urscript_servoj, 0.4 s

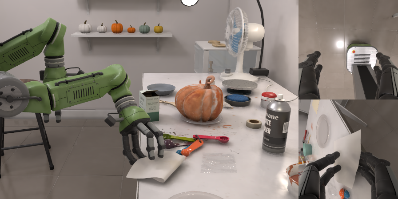R joints -37 35 10 50 97 116 33, 625 -14 780, 40 -57 -72, -62 41 -67, 37, tips 19 -27 147, 18 26 147, -18 21 145, -18 -26 147. L joints 2 -61 84 93 69 -158 156, 328 208 836, 0 0 -100, 0 -100 0, 126, tips 18 74 147, 18 -74 147, -18 -74 147, -18 74 147. Torso joints 619. Camera 617 -774 1187, 1 95 -30, 100 -1 0
servoj([-0.6403, 0.6064, 0.1740, 0.8749, 1.6911, 2.0236, 0.5800]) # right
rq_move(181) # right
set_thumb([0.019, -0.027, 0.147]) # right
set_index([0.018, 0.026, 0.147]) # right
set_middle([-0.018, 0.021, 0.145]) # right
set_ring([-0.018, -0.026, 0.147]) # right
servoj([0.0417, -1.0655, 1.4715, 1.6309, 1.1960, -2.7538, 2.7246]) # left
rq_move(0) # left
set_thumb([0.018, 0.074, 0.147]) # left
set_index([0.018, -0.074, 0.147]) # left
set_middle([-0.018, -0.074, 0.147]) # left
set_ring([-0.018, 0.074, 0.147]) # left
set_torso([0.619])

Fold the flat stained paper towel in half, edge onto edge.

servoj([-0.6643, 0.5761, 0.1992, 0.8994, 1.6637, 2.0745, 0.5522]) # right
rq_move(180) # right
set_thumb([0.018, -0.027, 0.147]) # right
set_index([0.018, 0.027, 0.147]) # right
set_middle([-0.018, 0.033, 0.148]) # right
servoj([0.0421, -1.0664, 1.4730, 1.6305, 1.1966, -2.7544, 2.7249]) # left
